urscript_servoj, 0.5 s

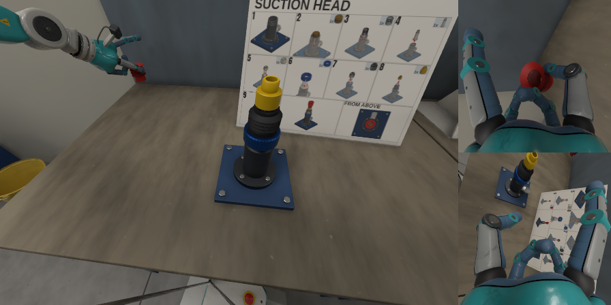R joints 64 83 -63 127 110 -42 64, 399 -181 284, 18 69 -71, 97 -25 -1, 56, tips 0 -35 123, 87 0 115, 0 34 123, 17 0 79. L joints 35 65 -52 73 -93 17 -101, 610 471 89, 77 -21 -61, -25 -97 1, 38, tips 0 27 123, 88 0 115, 0 -24 123, 17 0 79. Torso joints 491. Base. Head 16 48. Camera 152 22 302, 64 18 -74, 27 -96 0
servoj([1.1215, 1.4426, -1.1002, 2.2082, 1.9262, -0.7251, 1.1164]) # right
rq_move(142) # right
set_thumb([0.000, -0.035, 0.123]) # right
set_index([0.087, 0.000, 0.115]) # right
set_middle([0.000, 0.034, 0.123]) # right
set_ring([0.017, 0.000, 0.079]) # right
servoj([0.6145, 1.1401, -0.9024, 1.2699, -1.6208, 0.2886, -1.7677]) # left
rq_move(177) # left
set_thumb([0.000, 0.027, 0.123]) # left
set_index([0.088, 0.000, 0.115]) # left
set_middle([0.000, -0.024, 0.123]) # left
set_ring([0.017, 0.000, 0.079]) # left
set_torso([0.491])
set_base([0.000, 0.000, 0.0000])
set_head([0.2779, 0.8372])

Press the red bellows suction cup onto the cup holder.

set_thumb([0.000, -0.035, 0.122]) # right
set_ring([0.017, 0.000, 0.080]) # right
servoj([0.5712, 1.3364, -0.8890, 1.6933, -1.6688, 0.3249, -1.6911]) # left
rq_move(208) # left
set_thumb([0.000, 0.024, 0.121]) # left
set_middle([0.000, -0.019, 0.122]) # left
set_base([0.000, 0.000, -0.0001])
